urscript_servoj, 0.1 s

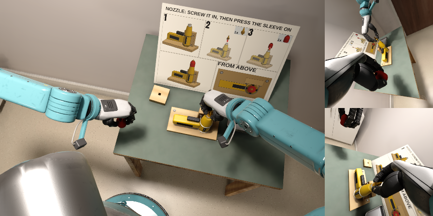R joints 130 43 -145 113 96 -17 10, 483 -171 165, 0 0 -100, 63 77 0, 10, tips 15 33 124, 23 57 125, 7 58 125. L joints 90 46 -91 137 56 -63 48, 371 69 180, 0 0 -100, -64 77 0, 19, tips 15 -28 124, 23 -63 126, 7 -63 125. Torso joints 310. Base. Camera 157 -124 975, 34 11 -93, 31 -95 0
servoj([2.2764, 0.7444, -2.5242, 1.9746, 1.6766, -0.2971, 0.1772]) # right
rq_move(229) # right
set_thumb([0.015, 0.033, 0.124]) # right
set_index([0.023, 0.057, 0.125]) # right
set_middle([0.007, 0.058, 0.125]) # right
servoj([1.5762, 0.8040, -1.5870, 2.3926, 0.9798, -1.0921, 0.8314]) # left
rq_move(203) # left
set_thumb([0.015, -0.028, 0.124]) # left
set_index([0.023, -0.063, 0.126]) # left
set_middle([0.007, -0.063, 0.125]) # left
set_torso([0.310])
set_base([0.000, 0.000, 0.0000])

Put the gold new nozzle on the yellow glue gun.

servoj([2.2483, 0.7691, -2.4714, 2.0431, 1.2169, -0.4065, 0.7666]) # right
rq_move(255) # right
set_thumb([0.016, 0.046, 0.120]) # right
set_index([0.022, 0.052, 0.124]) # right
set_middle([0.006, 0.052, 0.122]) # right
servoj([1.5742, 0.8018, -1.5884, 2.3910, 0.9770, -1.0918, 0.8323]) # left
rq_move(243) # left
set_thumb([0.017, -0.049, 0.117]) # left
set_index([0.022, -0.053, 0.122]) # left
set_middle([0.006, -0.054, 0.122]) # left
set_base([0.000, 0.000, 0.0001])
